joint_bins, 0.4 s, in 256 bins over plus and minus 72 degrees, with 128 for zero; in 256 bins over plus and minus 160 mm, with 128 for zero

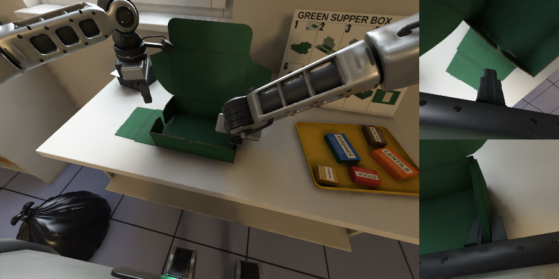R joints 104 5 -128 101 -119 61 -65, 481 -15 26, 54 -6 -84, -9 -100 1, 9. L joints 84 49 -80 89 86 -96 -30, 493 264 116, 0 0 -100, -94 -34 0, 0. Torso joints 361. Base. Camera 115 14 429, 63 11 -77, 17 -99 0

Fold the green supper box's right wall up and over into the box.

125 155 129 141 114 130 121 17 123 129 126 121 125 135 175 0 130 128 128 128
